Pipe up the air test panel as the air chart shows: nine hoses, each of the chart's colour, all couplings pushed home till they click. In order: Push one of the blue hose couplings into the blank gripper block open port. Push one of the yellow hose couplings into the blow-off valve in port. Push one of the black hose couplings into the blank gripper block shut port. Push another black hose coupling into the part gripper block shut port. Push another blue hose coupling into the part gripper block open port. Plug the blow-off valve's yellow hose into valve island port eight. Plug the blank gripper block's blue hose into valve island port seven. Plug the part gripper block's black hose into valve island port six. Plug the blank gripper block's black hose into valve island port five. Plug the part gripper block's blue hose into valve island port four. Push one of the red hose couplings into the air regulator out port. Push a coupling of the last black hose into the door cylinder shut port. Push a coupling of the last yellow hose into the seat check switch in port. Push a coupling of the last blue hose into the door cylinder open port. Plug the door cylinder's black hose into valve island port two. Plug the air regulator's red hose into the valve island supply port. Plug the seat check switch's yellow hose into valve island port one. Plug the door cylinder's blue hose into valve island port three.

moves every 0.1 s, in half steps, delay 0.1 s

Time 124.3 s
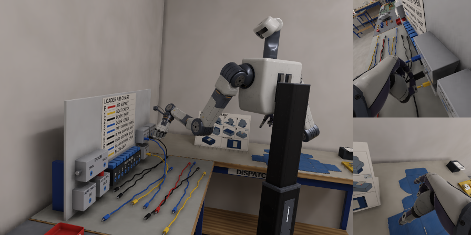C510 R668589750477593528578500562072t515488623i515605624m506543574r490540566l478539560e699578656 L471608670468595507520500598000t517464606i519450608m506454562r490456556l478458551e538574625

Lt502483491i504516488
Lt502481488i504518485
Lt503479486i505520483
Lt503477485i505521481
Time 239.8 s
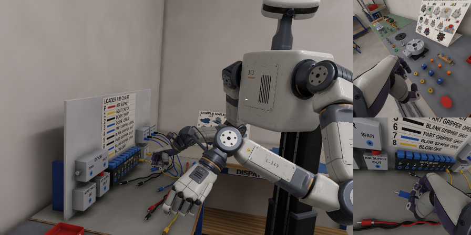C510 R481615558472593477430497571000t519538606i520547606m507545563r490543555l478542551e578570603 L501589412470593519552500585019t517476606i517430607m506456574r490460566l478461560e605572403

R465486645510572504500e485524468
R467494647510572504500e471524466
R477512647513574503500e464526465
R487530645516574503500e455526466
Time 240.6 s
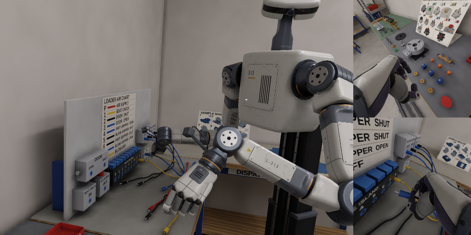C510 R472619616468591525520480596000t519538605i520547606m507545563r490543555l478542551e565579591 L501589412470593519552500585019t517476606i517430607m506456574r490460566l478461560e605572403

R471584554508528497500e420504472
R476560524
R488532505
R496512502
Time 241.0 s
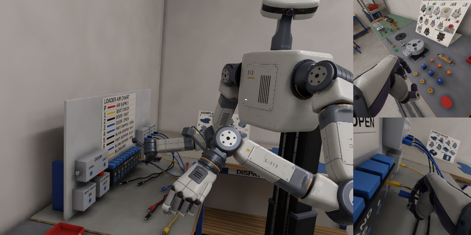C510 R467635630476590537540474588000t519538605i520547606m507545563r490543555l478542551e549580586 L501589412470593519552500585019t517476606i517430607m506456574r490460566l478461560e605572403

Rt503521485i505481483l501500500
Rt502518489i504484487m500501499l501500499
Rt501514492i503487490m500501498r500501498l500500498
Rt500510494i502490492r500501499l500500499
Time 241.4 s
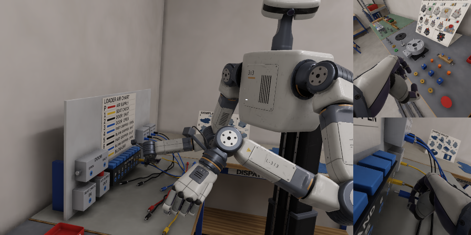C510 R467636630476590537540474588000t519538605i520547606m507545562r490543555l478542551e549580586 L501589412470593519552500585019t517476606i517430607m506456574r490460566l478461560e605572403

Rm500499500
R498500499r500500501l501500501
R493498496m500500501
R487496494
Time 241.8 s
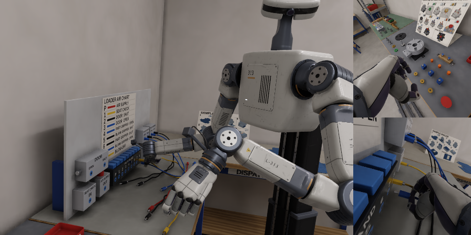C510 R466636630476590537540474588000t518538605i520547606m507545561r490544555l478542550e548580585 L501589412470593519552500585019t517476606i517430607m506456574r490460566l478461560e605572403

R488496495m500500501
hold
hold
R500500500
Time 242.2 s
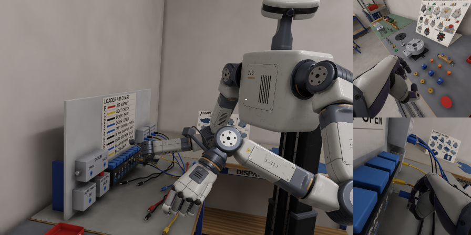C510 R465635629476590537540474588000t518538605i520547606m507545562r490544555l478542550e547580585 L501589412470593519552500585019t517476606i517430607m506456574r490460566l478461560e605572403

hold
hold
R497502500
R495502503
R492500503
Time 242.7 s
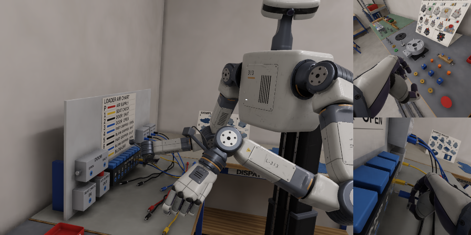C510 R464636629476590537540474588000t518538605i520547606m507545562r490544555l478542550e546580585 L501589412470593519552500585019t517476606i517430607m506456574r490460566l478461560e605572403

R492500503
R493500502
R493498502
R492496503
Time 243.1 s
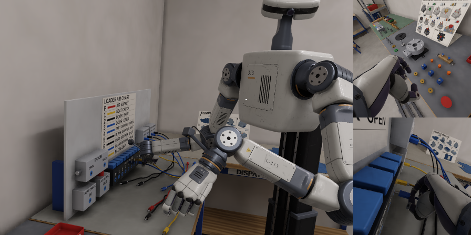C510 R463636629476590537540474588000t518538605i520547606m507545562r490544555l478542550e545579585 L501589412470593519552500585019t517476606i517430607m506456574r490460566l478461560e605572403

hold
Rt501512494i502489492
hold
Rt502514493i503488491
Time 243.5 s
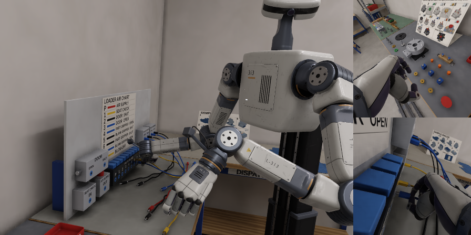C510 R462635630476590537540474588000t518538606i520547606m507545562r490544555l478542550e544579585 L501589412470593519552500585019t517476606i517430607m506456574r490460566l478461560e605572403

Rt502516490i503486488
R496500502t502519487i504483485
R492498503t503521485i505481483
R488496505t503523483i505480481
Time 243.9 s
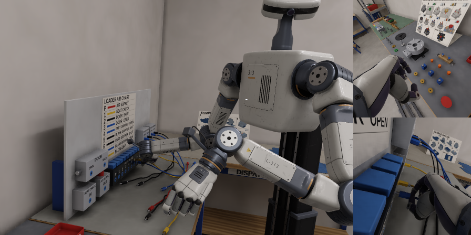C510 R462635630476590537540474588000t518538605i520547606m507545562r490544555l478542550e544579585 L501589412470593519552500585019t517476606i517430607m506456574r490460566l478461560e605572403

R481496507t503523484
R475498507
R473498506t504525482
R471498509
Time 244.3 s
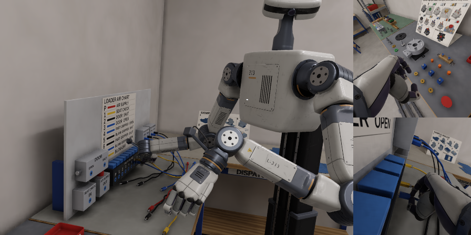C510 R461635630477590537540474588000t517536607i520549607m507545562r490544555l478542550e542579585 L502589412469593519552500585019t517476606i517430607m506456574r490460566l478461560e605572403

hold
hold
R492502503
R502502501
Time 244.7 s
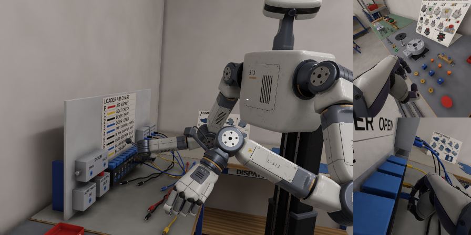C510 R460635631477590537540474588000t517536607i520549607m507545562r490544555l478542550e541578585 L502589412469593519552500585019t517476606i517430607m506456574r490460566l478461560e605572403

R502504501i506478479
hold
R500502500
hold
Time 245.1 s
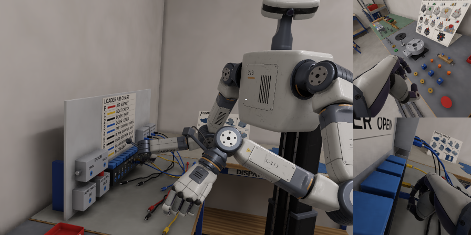C510 R460635630476590537540474588000t517536607i520549607m507545562r490544555l478542550e542579585 L501589412470593519552500585019t517476606i517430607m506456574r490460566l478461560e605572403

hold
Rt504523484i505481483m500500501r500499501l501499501
Rt502511493i502495493m500500504r500500503l500500503
Rt500494498i498514499m500499508r500498507l501498506
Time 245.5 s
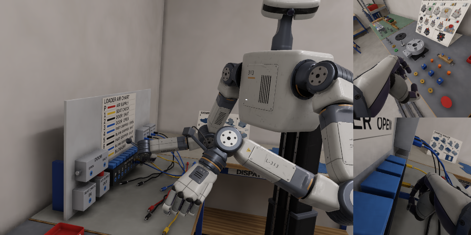C510 R460635630476590537540474588000t517536607i519549608m507545563r490543556l478542551e542579585 L501589412470593519552500585019t517476606i517430607m506456574r490460566l478461560e605572403

Rt500489500i498520500m499499509
Rt499487502i497521501l500499503
Rt499491502i498511501m500499503r500500502l500500502
Rt500497500i500502500m500500502r500500502
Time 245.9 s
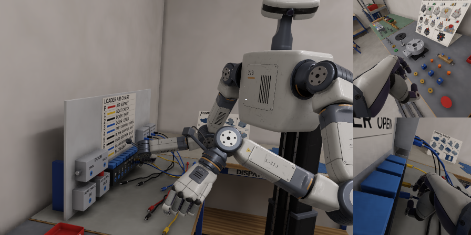C510 R460635631476590537540474588017t517525607i517571607m506544573r490541563l478540557e542579585 L501589412470593519552500585019t517476606i517430607m506456574r490460566l478461560e605572403

Rr500500502l500500502
R502498501
R505494504r500499501l500499501
R508486507r500499501
R512476511
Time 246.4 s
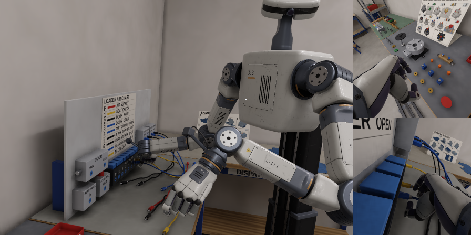C510 R461635631476590537540474588019t517523606i517571607m506544574r490541565l478540559e542579585 L501589412470593519552500585019t517476606i517430607m506456574r490460566l478461560e605572403

R518466510l501500501
R525458508r500500501
R534454495499492502500e554498526
R542454476496478502500e580496533
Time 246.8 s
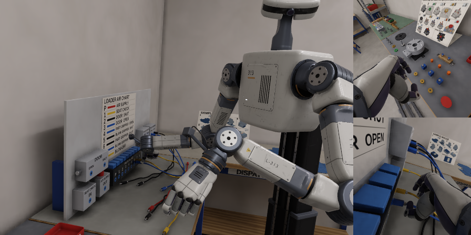C510 R464628633476590537540474588018t517524606i517571607m506544574r490540566l479539560e547579588 L501589412470593519552500585019t517476606i517430607m506456574r490460566l478461560e605572403

R538466454493460502500e596490536
R521488436490442502500e593484537
R504506423487430499500e581476542
R492514418486426498500e565468547
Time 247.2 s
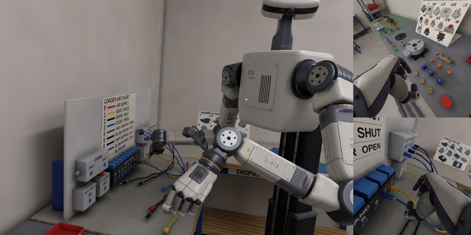C510 R470622622465591523511479597018t517523606i517571607m506544574r490540566l479539560e568576596 L501589412469593519552500585019t517476606i517430607m506456574r490460566l478461560e605572403

R488514417486424498500e549460554
R489516418486424498500e534452562
R491514420486424495500
R488512420487424494500
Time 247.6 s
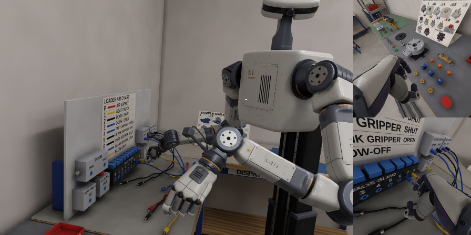C510 R468624607462593499467487593018t517523606i517570607m506544574r490540566l479539560e575570604 L501589412470593519552500585019t517476606i517430607m506456574r490460566l478461560e605572403

R487524421489424491500
R488546423491428489500e446448559
R489560443492444491500
R492564469495470496500
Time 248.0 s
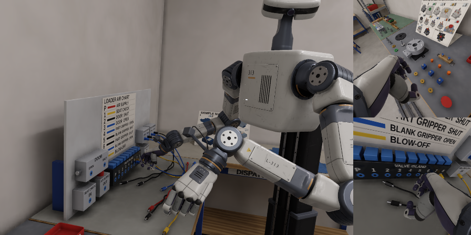C510 R467630589475594475424497565018t517523606i517570607m506544574r490540566l479539560e570559617 L501589412470593519552500585019t517476606i517430607m506456574r490460566l478461560e605572403

R495550490497490500500
hold
R499506502
hold
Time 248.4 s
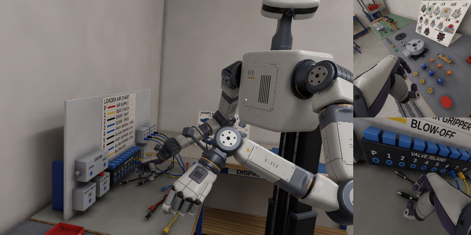C510 R466639585480593470416500555018t517523606i517570607m506544574r490540566l479539560e566560616 L501589412470593519552500585019t517476606i517430607m506456574r490460566l478461560e605572403

hold
hold
hold
R496518505t500505500i500495500
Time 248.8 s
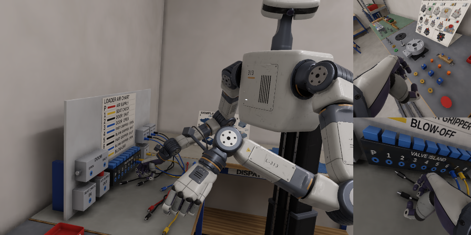C510 R466640585480593470416500555018t517523606i517570607m506544574r490540566l479539560e566560616 L501589412470593519552500585019t517476606i517430607m506456574r490460566l478461560e605572403

R493536508500502500500
R495544509i500495500
R497536503i500496500
R499520502t500501500
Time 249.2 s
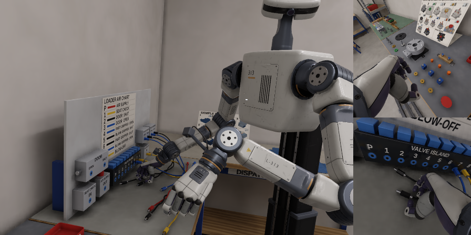C510 R465645586480593470417500555012t517528606i517566607m506544574r490540566l479539560e565563613 L501589412470593519552500585019t517476606i517430607m506456574r490460566l478461560e605572403

Rt500502500
Rt500501500i501496499r500500499l500500499
Rt500508497i502490496m500500497r500500497l500500497
Rt501514494i503486493
